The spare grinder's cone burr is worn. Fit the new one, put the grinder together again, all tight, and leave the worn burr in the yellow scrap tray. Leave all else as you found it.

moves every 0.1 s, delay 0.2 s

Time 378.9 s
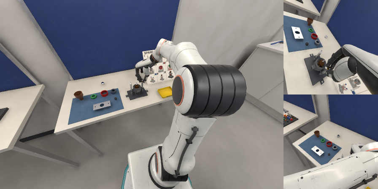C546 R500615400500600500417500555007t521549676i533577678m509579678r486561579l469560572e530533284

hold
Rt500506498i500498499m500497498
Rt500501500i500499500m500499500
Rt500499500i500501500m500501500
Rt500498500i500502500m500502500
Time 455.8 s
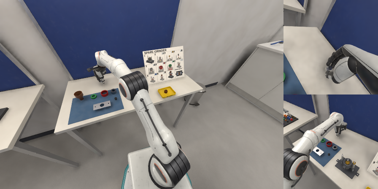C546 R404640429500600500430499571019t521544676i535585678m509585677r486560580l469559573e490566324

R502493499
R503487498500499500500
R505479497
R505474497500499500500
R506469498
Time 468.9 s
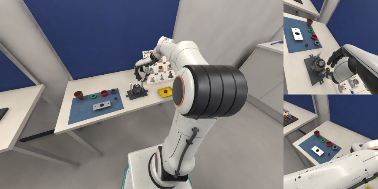C546 R500612400499600500417500556024t522544676i533590678m509590678r486557594l470556585e530533284

R501504500
R500504500
R500503499
R500502499
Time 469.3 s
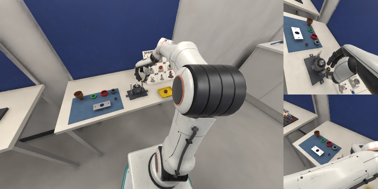C546 R500614400499600500417500556023t522544676i533589678m509589678r486557594l470556585e530533284

R501501500
hold
hold
R500499499
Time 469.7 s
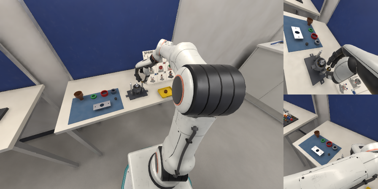C546 R500615400499600500417500556023t522544676i533589678m509589678r486557594l470556585e530534285

hold
Rt500501500i500498500m500497500
Rt500504500i500495500m500495500
Rm500494500
Rt500503500i500495500m500494500
Rt500503500i500495500m500494500
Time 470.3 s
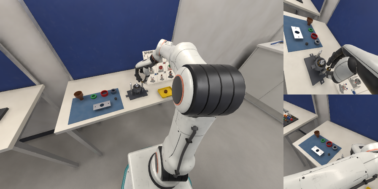C546 R500615400499600500417500556020t522545676i533587678m509586678r486557594l470556585e530534285

Rt500503501i500495500m500494500
Rt499499500i500495500m500499499
Rt500501500i500499500m500498499
Rt500509497i500497499m500496498r500500498l500500498
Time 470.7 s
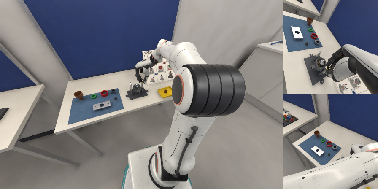C546 R500615400499600500417500556010t522548677i533580678m509579679r486557594l470556585e530534285

Rt501516495i499496497m500493497r500500496l501500496
Rt501513496i499495498r500500496
Rt501512497i499494498m499493497r500500496l501501496
R500497499r500500496l501501496
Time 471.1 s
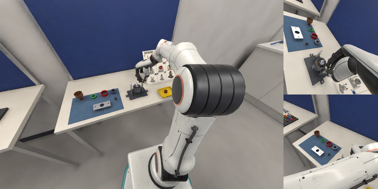C546 R500615400499600500417500556008t522550676i534579678m509579678r486557592l470556583e530534285

R500494499r500500496
R500492500t501512496r500501496l500501497
R501493500r499501496l500500497
R500493499r499501496l500501497
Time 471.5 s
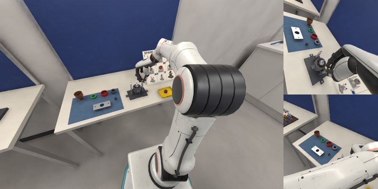C546 R500614400499600500417500556007t522550676i534578678m508578678r486557587l471557578e530534284

R500493499
Rr500501497l500501498
hold
Rr500502498l500501498
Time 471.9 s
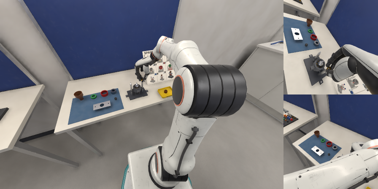C546 R500612400499600500417500556006t522550676i534578678m508578678r486558582l470558574e530533284

hold
R500498499
R500496499i498494498r499502499
R500494499
R500490499
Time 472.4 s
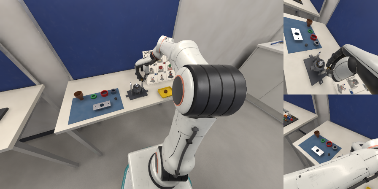C546 R500611400499600500417500556006t522550676i534578678m508578678r486560580l469559572e530533284

R498488498
R493490496
R488493495
R485496494
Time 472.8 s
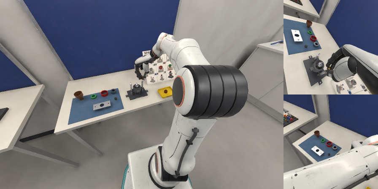C546 R499608400499600500417500556007t522550676i534579678m508578678r485561579l469559572e530533284

R484498493
R485501493
R487505494
R491510496
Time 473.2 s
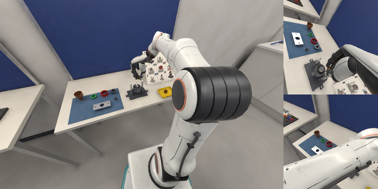C546 R492606398500600500417500556006t522550676i534579678m508578678r485561579l469559572e529533281

R496513497
R499513498
R500512499t500511497m500494498
R501508499
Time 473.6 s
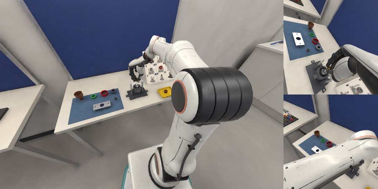C546 R489610396500600500417500556006t522550676i534579678m508578678r485561579l469559572e528533281

R500505499
R500502500
hold
hold
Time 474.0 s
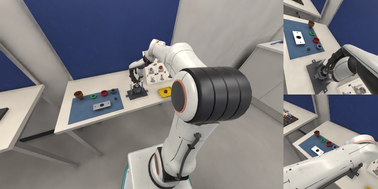C546 R489614396499600500417500556007t522550676i534578678m509578678r485561579l469559572e528533281

hold
R501500499
R501501499
R501502500
R501502500
R501503499
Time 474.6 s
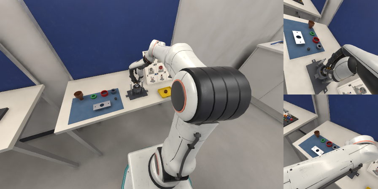C546 R489615396499600500417500556007t522550676i534578678m509578678r485561579l469559572e528533281

R501503499
hold
hold
hold
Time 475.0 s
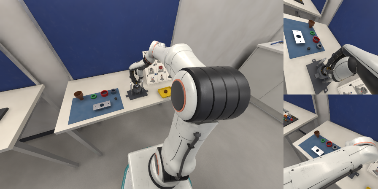C546 R489616396499600500417500556007t522550676i534578678m509578678r485561579l469559572e528533281

R500500499
hold
R500502499
R500503499
R501504499
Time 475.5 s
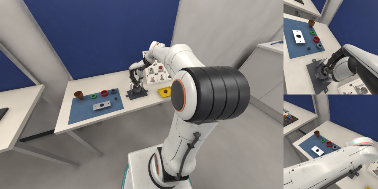C546 R489617396499600500417500556007t522550676i534578678m509578678r485561579l469559572e528533281

R501503500
R501503499
R500503499
R500502499
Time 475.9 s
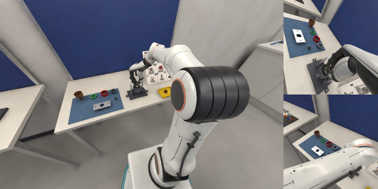C546 R489618396499600500417500556007t522550676i534578678m509578678r485561579l469559572e528533282

R500503499
R501503498t500513496
R501503498t500515496i499494498m500493497
Rt500516495i498493497m500492496
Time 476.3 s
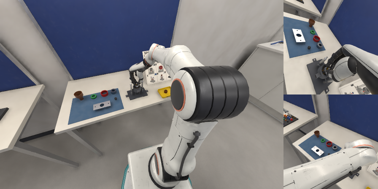C546 R489619396499600500417499556007t522550676i533578678m509578678r485561579l469559572e528533282

Rt501517495i498492497m500491496
hold
hold
Rt500509497i499496498m500496498
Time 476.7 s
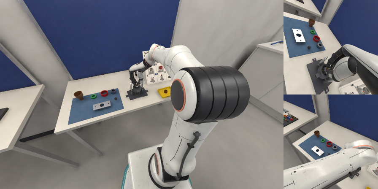C546 R489619396499600500417499556007t522550676i533578678m509578678r485561579l469559572e528533282

Rt499500500i499500500m499500500
Rt500499500i500501500m500501500
Rt500498500i500502500m500501500
Rt500498500i500502500m500502500
Rt500498500i500503500m500502500
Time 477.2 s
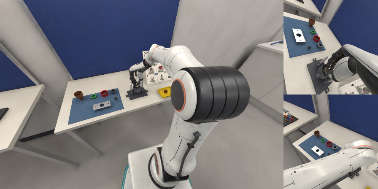C546 R489620396499600500417499556010t521549677i533579678m509580679r485561579l469559572e528533282

Rt500495500i500507500m500509499r500498505l501498505
Rt500496500i500507500m500510499l500498505
Rt500499500m500506500r501496506l501498508
Rm500501500r500498507l501499506
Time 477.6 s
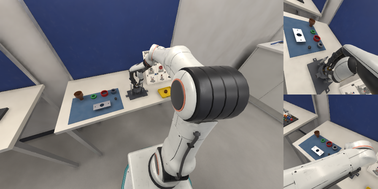C546 R489620396499600500417500556017t521546677i533583678m509584678r486560581l469558573e528533282

Rm500498500r500499506l500500504
Rr500501505l500500502
Rr500500503l500500502
Rr500500503
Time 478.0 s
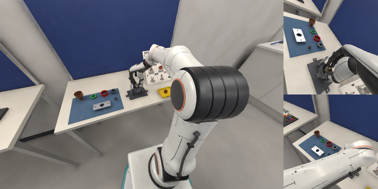C546 R489620396499600500417500556023t521544677i533588678m509590678r486557590l469556582e528533282

Rl501499502
R500496500
R500490500
R500482500
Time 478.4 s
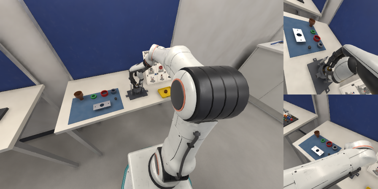C546 R489620396499600500417500556023t521544677i533588678m509589678r486557594l470556584e528533282

R501475499
R497471498t500499500i500501500
R491471495
R481478491
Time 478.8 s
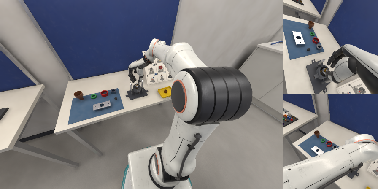C546 R489613396499600500417500556023t521544677i533588678m509589678r486557594l470555585e528533281

R473489488
R468499487m500501500
R467503486
R466503485
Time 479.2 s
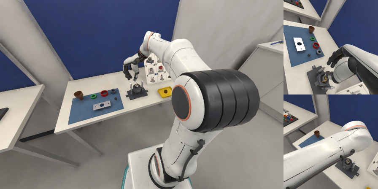C546 R479605392500600500417500556024t521543677i533589678m509589678r486557594l470555585e528532278

R466502485501501501500
R467504485t500499500i500501500
R468506486
R471511487m500501500
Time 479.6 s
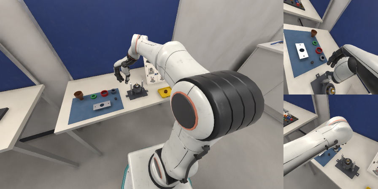C546 R465606386500600500417500557025t521544677i533589678m509590678r486557594l470555585e527532275

R474519488500501501500
R478525489t500499500i500501500
R481528491500501501500
R484531493
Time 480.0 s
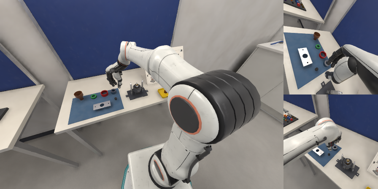C546 R452613381500600500418500557026t521543677i533590678m509591678r486557594l470555585e526532275

R489533495
R494533497
R499528499
R502522500
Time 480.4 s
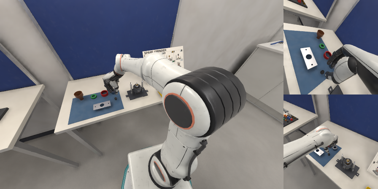C546 R445627379500600500418500558028t521542677i533591678m509591678r486557594l470555585e524533277

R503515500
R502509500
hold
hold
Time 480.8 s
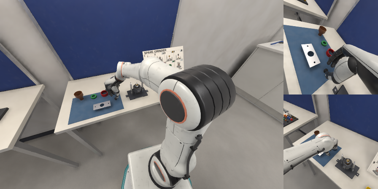C546 R445635379499600500418500558028t521542677i533591678m509591678r486557594l470555585e523533280

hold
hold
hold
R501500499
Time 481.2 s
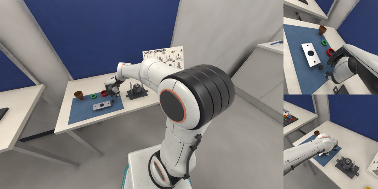C546 R446636379499600500418499558028t521542677i533591678m509591678r486557594l470555585e523533280

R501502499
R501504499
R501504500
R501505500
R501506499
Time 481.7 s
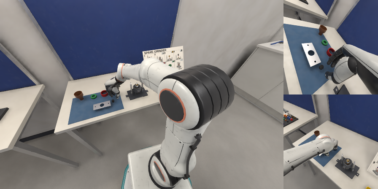C546 R446637378499600500418499558028t521542677i533591678m509591678r486557594l470555585e523533280

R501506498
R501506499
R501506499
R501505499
